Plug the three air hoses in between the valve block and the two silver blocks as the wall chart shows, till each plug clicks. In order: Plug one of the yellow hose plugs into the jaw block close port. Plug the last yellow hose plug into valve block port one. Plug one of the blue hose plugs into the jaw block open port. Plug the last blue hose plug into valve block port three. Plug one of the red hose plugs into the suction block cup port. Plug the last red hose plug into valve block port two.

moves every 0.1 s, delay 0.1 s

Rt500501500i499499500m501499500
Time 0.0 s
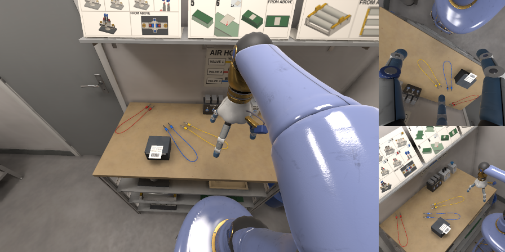C547 R535594326503600500400503500142t500418647i571541647m429541647e531538245

Rt500503500i495497501m505497501
Rt500521506i479488506m521488506
Rt500526506i479488505m521488505
Rt500525505i479488504m521488504
Rt500516501i479488501m521488501
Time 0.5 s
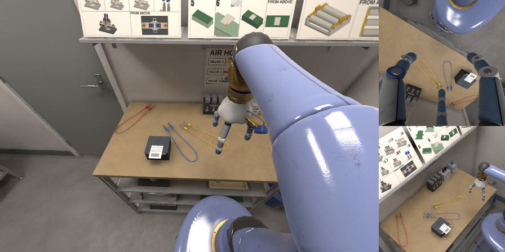C547 R535594326503600500400503500106t500439652i553530652m447530652e531538245

Rt500511500i479488500m521488500
Rt500509499i480489499m520489499
Rt500509498i482490498m518490498
Rt500511496i484491497m516491497
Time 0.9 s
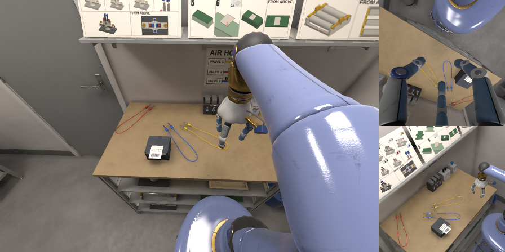C547 R535594326503600500400503500061t500454652i530517652m470517652e531538245

Rt500511496i485491497m515491497
Rt500509496i486492497m514492497
Ri488493497m512493497
hold
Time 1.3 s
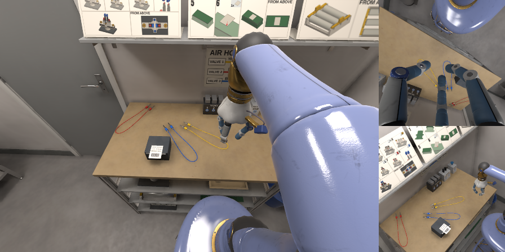C547 R535594326503600500400503500026t500467648i513507649m487507649e531538245

R500500501
R499500507501498501500
R498501516501495503500
R497503527502491505500
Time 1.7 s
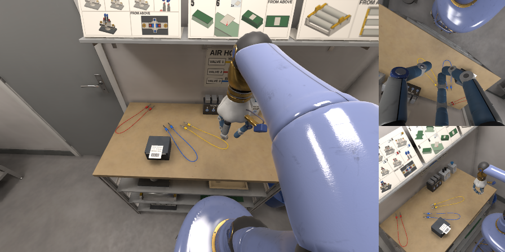C547 R535595330501600501400501497017t500468647i507504647m493504647e533537249

R495506538503489507500
R492510547504487508500
R490515556505485508500
R487521563506483509500
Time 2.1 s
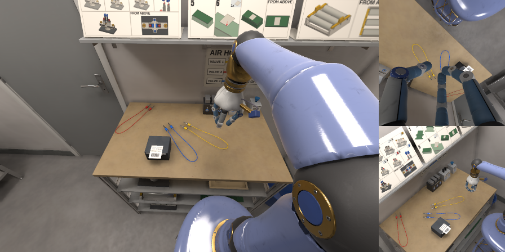C547 R532598347491600504402492480017t500468647i507504647m493504647e537536260

R484528567507483508500e512509560
R480537569508483507500e504515562
R476545569509483506500e498521563
R476552565509483504500e494527561
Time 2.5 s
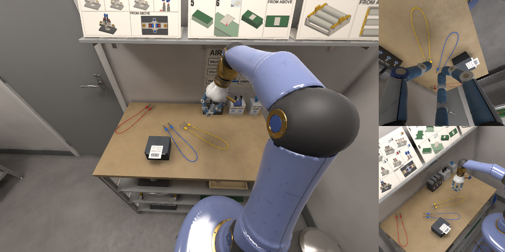C547 R524612376479597508412485455017t500468647i507504647m493504647e543540287

R474558560509484502500e489532558
R472560553509485500500e485534551
R473560544508486499500e482535544
R475557536508487498500e481534536
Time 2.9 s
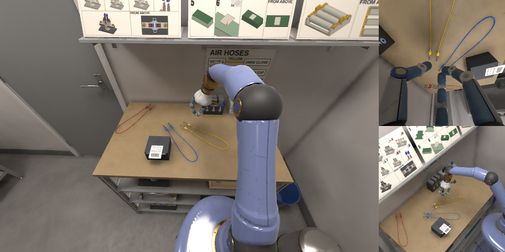C547 R512636401475596511426489433017t500468647i507504647m493504647e538554313

R478552528507489497500e482531528
R482543520506491497500e485526521
R486533514505493498500e488520514
R491520509504495499500e491512507
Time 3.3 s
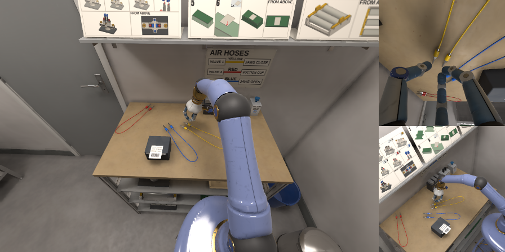C547 R503657413476596514438496422017t500468647i507504647m493504647e531569327

R496509504
hold
hold
R500500499
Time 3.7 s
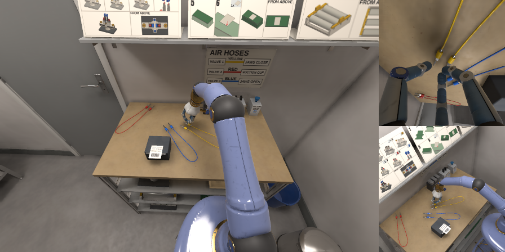C547 R501661415476596516440499420017t500468647i507504647m493504647e528572329

R501503500
R502507500
R503515500
R504520500
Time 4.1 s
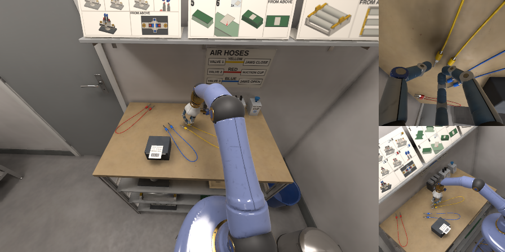C547 R502663415476596516440499420017t500468647i507504647m493504647e529572329

R503520501
R501516500
R500513500
R500510500
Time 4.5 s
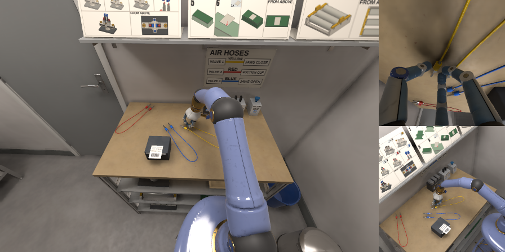C547 R502671415476596516440499420017t500468647i507504647m493504647e529576332

R500507500
R500505499
hold
hold
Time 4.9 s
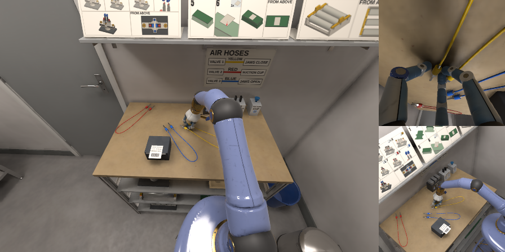C547 R502674415476596517440499420017t500468647i507504647m493504647e529577333

Rt500505500i496498500m504498500
hold
Rt500505500
Rt500505500
Rt500505500m504499498
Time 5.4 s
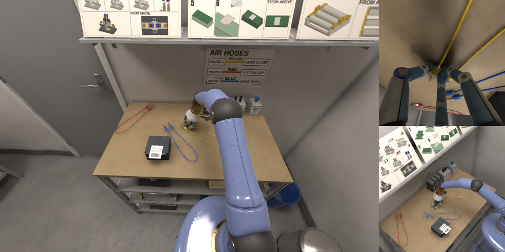C547 R503674415476596517440499420012t500473647i505503647m493503648e529577332

Rt500505500
Rt500502499i494497497m508497496
R500502500t500505497i490494494m512494493
R500499500t500508496i486492491m516492490
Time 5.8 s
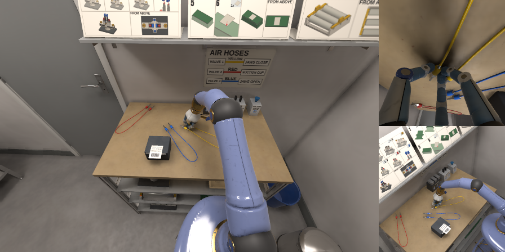C547 R503674415476596517440499420010t500475647i505503647m493503648e529577332

R500495501i487493492
R500491501t500507498i489494493m514494492
R501488501t500505499i490496495m512495494
R500486501
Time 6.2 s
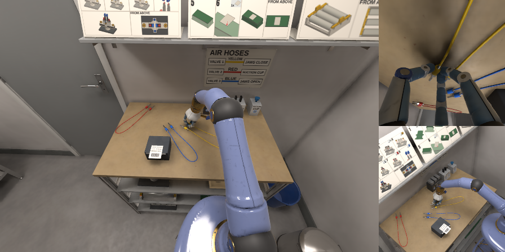C547 R503671415476596516440499420008t500475646i505501647m494502648e529576332

R499485501t500505498i490496494
R499486500
R500489500
R500492500
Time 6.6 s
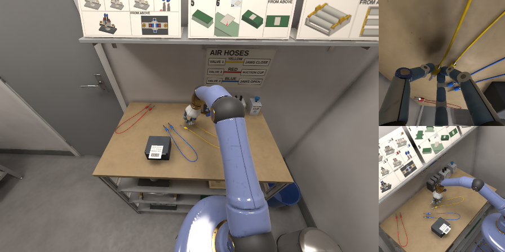C547 R502666415476596516440499420009t500475646i505502647m494502648e529574331

R500495500
hold
hold
hold
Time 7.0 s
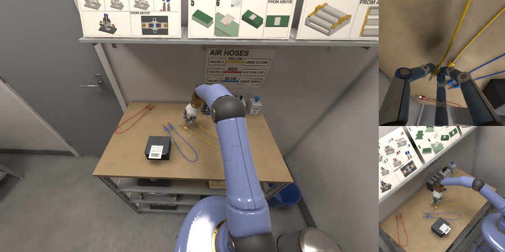C547 R502664415476596516440499420009t500475646i505502647m494502648e530573330

R500499499
R500494499500501500500t500509497i486493492m515493491
R502489500500504500500t500510496i485492490m517492489
R510486499500508500500i484492490m518492489
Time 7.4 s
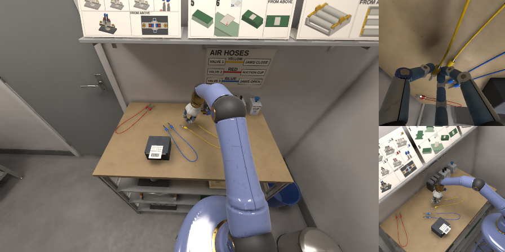C547 R503662415477596517439499421008t500475646i505501647m494501648e530573329

R520485498501511500500t500510496
R535488497501514500500
R548493497500516500500e512486490
R557498497500517500500
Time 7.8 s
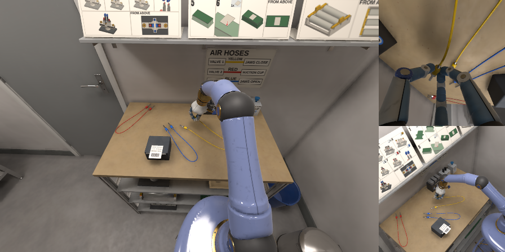C547 R514657414480596522426500433008t500476646i505501647m494501648e532567326

R561501497500517499500t500511496i483492489m518492488
R563504497500517499500t500510496i484492490m517492489
R563505497500517499500
R563504497500517500500
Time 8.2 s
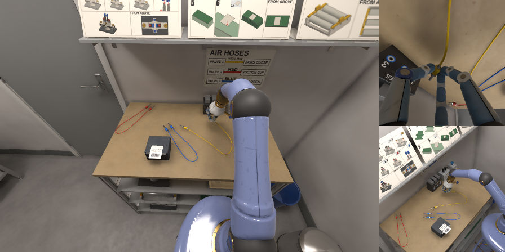C547 R541658412486596526411500454008t500476646i505501647m494501648e540563323

R563502496500517500500e517501500
R562502497500517499500
R558502499500516499500t500511496i483492489m518492488
R553503502500516499500t500510496i484492490m517492489
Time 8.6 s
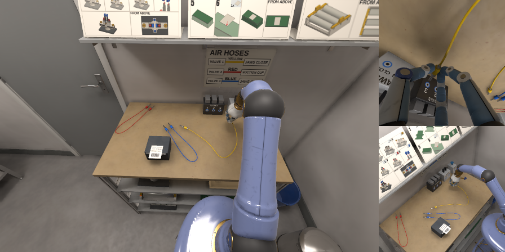C547 R569659411494596529402500478008t500476646i505501647m494501648e548563323

R547506506500515499500
R536510514500513499500
R524512520500510499500
R512512522501507499500t500512495i482491488m519491487
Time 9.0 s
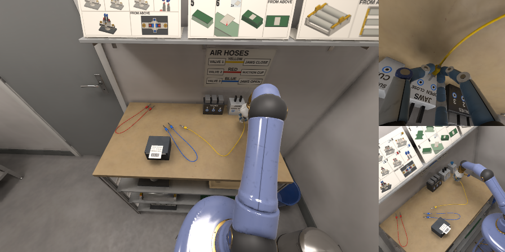C547 R587662414500596529400500499008t500476646i505501647m494501648e555570327

R504509519501504500500t500513495i480490487m521490486
R500505512501502500500t500514494i479489485m523489484
R500502506t500512495i481491487m520491486
Rt500511496i483492489m518492488
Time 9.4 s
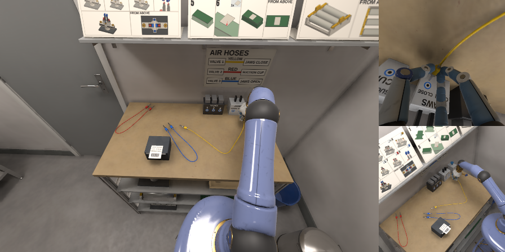C547 R589666421502596529400501505007t500476646i505501647m494501648e556578332

R500500500t500510496i484493489m517493489
hold
hold
R499499503
R498498506
